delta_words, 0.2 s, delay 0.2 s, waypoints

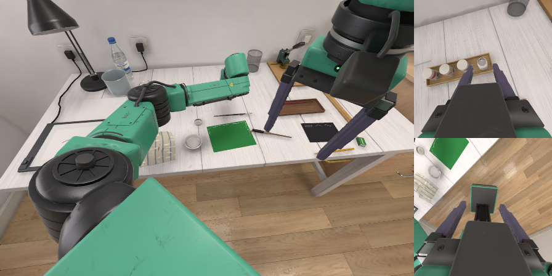R 146 216 162, 0 100 0, 78 0 -63, 80. L 92 448 641, 0 74 67, 100 4 -4, 46. Camera 554, 0 80 60, 100 0 0

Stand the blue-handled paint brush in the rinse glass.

R right 0 tipaway 0 L right 7 up 2 near 31 tipnear 9 cw 24 tipleft 7
